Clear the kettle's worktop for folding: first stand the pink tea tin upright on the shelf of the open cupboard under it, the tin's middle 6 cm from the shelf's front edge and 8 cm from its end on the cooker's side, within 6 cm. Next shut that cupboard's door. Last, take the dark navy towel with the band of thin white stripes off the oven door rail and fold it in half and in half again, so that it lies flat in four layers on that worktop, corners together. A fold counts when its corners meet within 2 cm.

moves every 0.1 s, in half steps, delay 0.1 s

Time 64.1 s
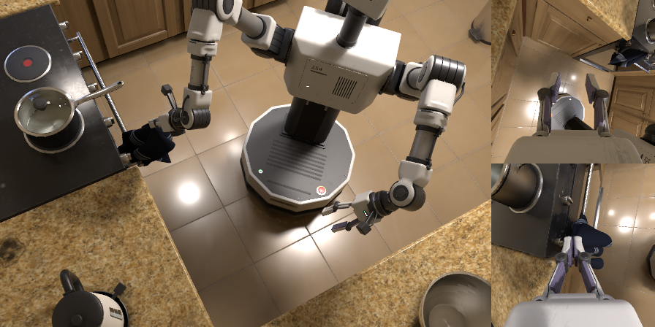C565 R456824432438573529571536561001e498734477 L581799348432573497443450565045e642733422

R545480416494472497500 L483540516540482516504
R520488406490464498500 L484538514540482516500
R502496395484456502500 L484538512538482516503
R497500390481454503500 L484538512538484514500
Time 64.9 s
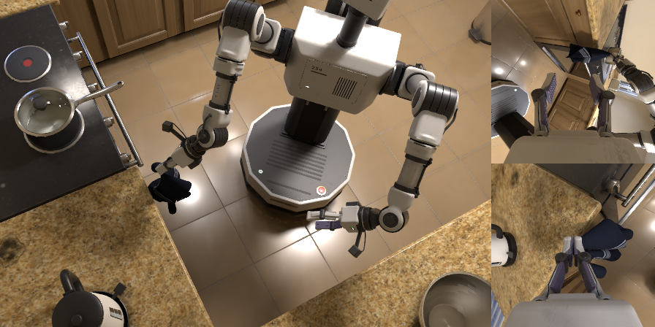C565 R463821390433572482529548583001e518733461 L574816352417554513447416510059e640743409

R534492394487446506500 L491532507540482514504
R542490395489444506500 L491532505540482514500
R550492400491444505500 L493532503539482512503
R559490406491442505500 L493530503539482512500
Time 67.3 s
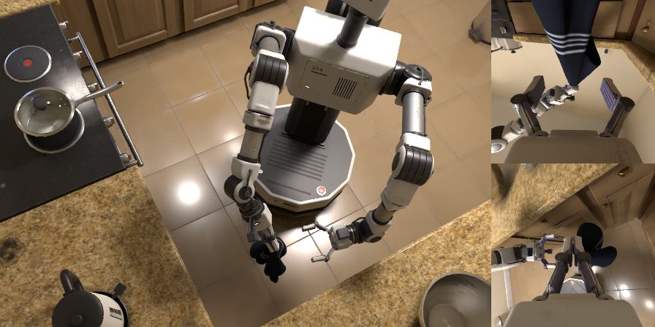C565 R545829337550570448414546480001e536754434 L577859346403500477523499403090e638784384

R501498504500498498500 L500500502
L500496502500500500500
hold
L500498502
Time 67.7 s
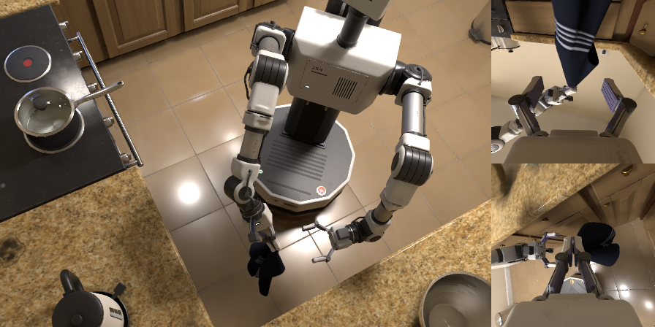C565 R546829338551569449414547478001e535754434 L577859346403500475525500403093e638784384

hold
hold
hold
hold
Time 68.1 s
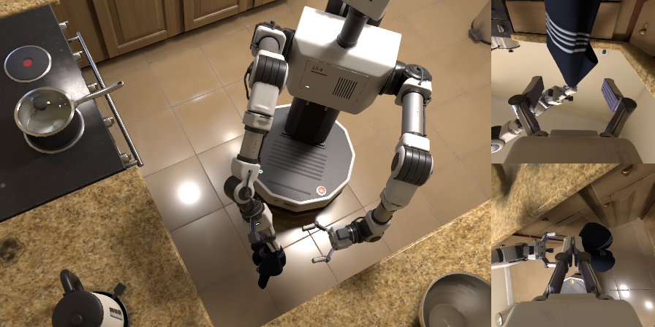C565 R546829338551569449414547478001e535754434 L577859346403500475525500403093e638784384

hold
R497500504
R497500506
hold
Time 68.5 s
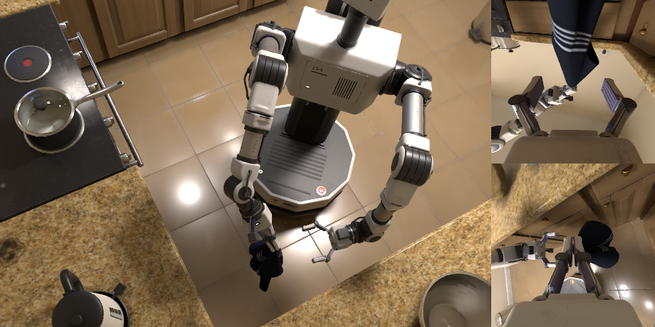C565 R546829338551569449414547478001e535754434 L577859346403500475525500403093e638784384

hold
hold
hold
hold
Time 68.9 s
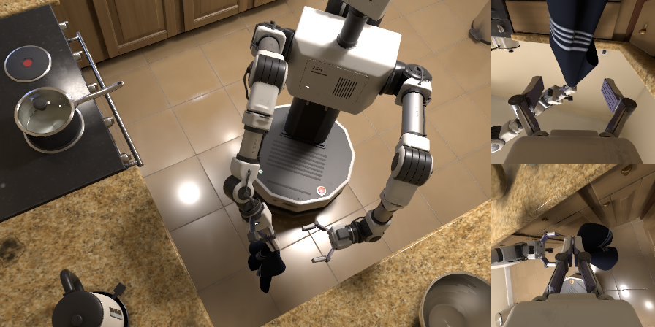C565 R545829338551569449414547478001e535754434 L577859346403500475525500403093e638784384

hold
hold
hold
hold
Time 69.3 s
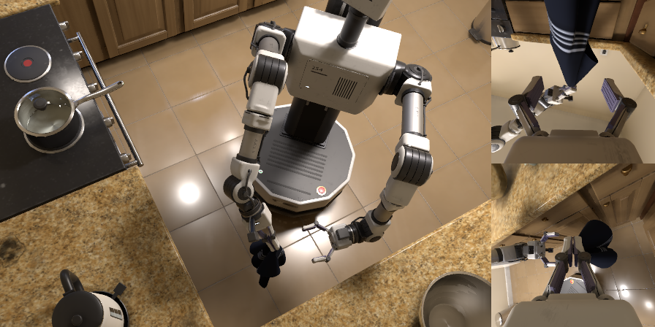C565 R545829338551569449414547478001e535754434 L577859346403500475525500403093e638784384

hold
hold
hold
hold
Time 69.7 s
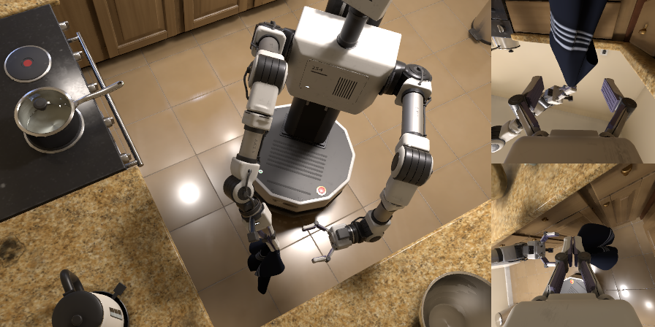C565 R545829338551569449414547478001e535754434 L577859346403500475525500403093e638784384

hold
hold
hold
hold
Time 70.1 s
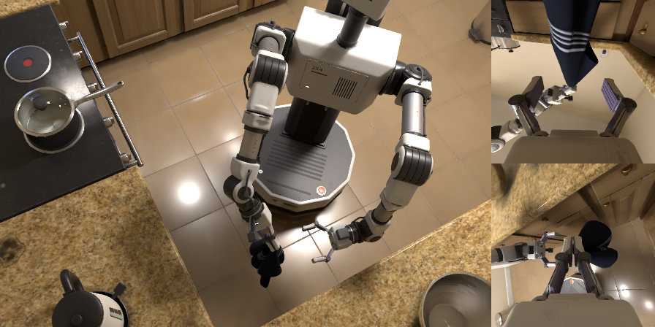C565 R545829338551569449414547478001e535754434 L577859346403500475525500403093e638784384

hold
hold
hold
hold
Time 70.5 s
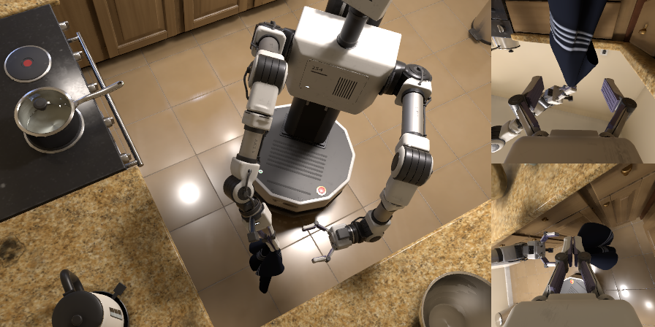C565 R545829338551569449414547478001e535754434 L577859346403500475525500403093e638784384

hold
hold
hold
hold
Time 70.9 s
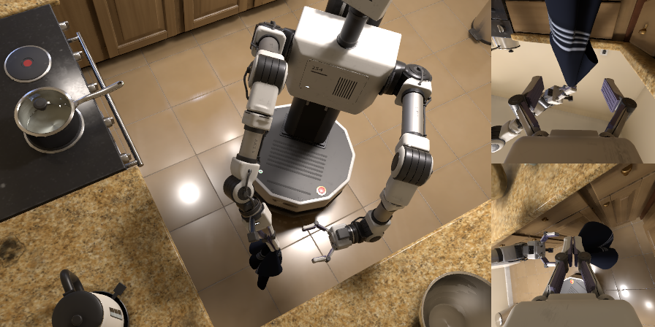C565 R545829338551569449414547478001e535754434 L577859346403500475525500403093e638784384

hold
hold
hold
hold
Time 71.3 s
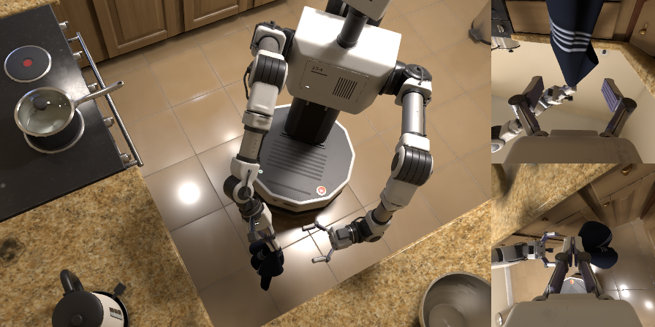C565 R545829338551569449414547478001e535754434 L577859346403500475525500403093e638784384

hold
hold
hold
hold
